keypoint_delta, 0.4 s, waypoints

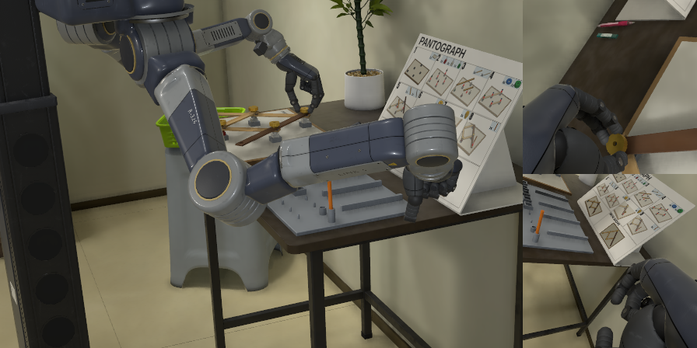R 203 495 1233, -8 95 30, 33 -26 91, 16, tips 18 25 107, 17 69 107, 6 43 74, -10 40 66, -22 39 60. L 75 564 2127, 1 100 0, -98 0 19, 16, tips 17 -31 124, 24 -63 125, 6 -60 125, -10 -43 56, -22 -42 51. Base. Camera 629, -2 33 94, 100 6 0

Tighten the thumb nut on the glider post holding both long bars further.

R500500499499502497502500505t500500500i500500501m500500500r500500498l500501499 L499500499513499497489499503t499501500i500499500m500499500r500500500l501500501 B500500500
